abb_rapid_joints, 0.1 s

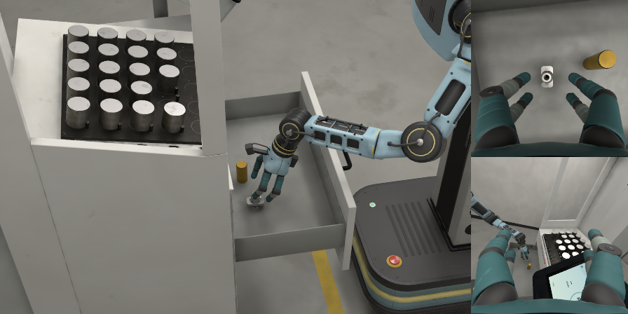R joints 56 52 -5 73 129 -92 21, 518 -314 616, 24 97 -7, 92 -21 33, 112, tips 19 -66 131, 19 66 131, -19 66 131, -19 -66 131. L joints 31 26 -47 79 28 -67 121, 563 174 69, 38 -4 -93, -11 -99 -1, 56, tips 18 36 131, 19 -36 131, -19 -36 131, -19 36 131. Torso joints 689. Camera 791 1506 1484, -9 -71 -70, -99 15 -3
T_ROB_R: MoveAbsJ [56.0,51.7,-4.8,72.9,128.8,-92.3,21.1], vmax, fine, tool0;
T_ROB_R: g_MoveTo 111.7;
T_ROB_R: Set_thumb [18.6,-65.8,131.2];
T_ROB_R: Set_index [18.6,65.7,131.2];
T_ROB_R: Set_middle [-18.6,65.7,131.2];
T_ROB_R: Set_ring [-18.6,-65.7,131.2];
T_ROB_L: MoveAbsJ [31.2,26.2,-47.0,79.5,27.9,-66.9,121.0], vmax, fine, tool0;
T_ROB_L: g_MoveTo 55.5;
T_ROB_L: Set_thumb [18.3,35.8,131.4];
T_ROB_L: Set_index [18.6,-35.9,131.0];
T_ROB_L: Set_middle [-18.6,-35.6,131.0];
T_ROB_L: Set_ring [-18.6,36.1,131.3];
Set_torso [689.2];

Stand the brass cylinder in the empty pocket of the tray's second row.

T_ROB_R: MoveAbsJ [56.1,51.7,-4.9,72.8,128.8,-92.3,21.1], vmax, fine, tool0;
T_ROB_L: MoveAbsJ [33.3,24.7,-47.1,84.7,27.0,-71.4,121.7], vmax, fine, tool0;
T_ROB_L: g_MoveTo 56.3;
T_ROB_L: Set_index [18.6,-36.4,130.9];
T_ROB_L: Set_middle [-18.6,-35.6,131.1];
T_ROB_L: Set_ring [-18.6,35.5,131.1];
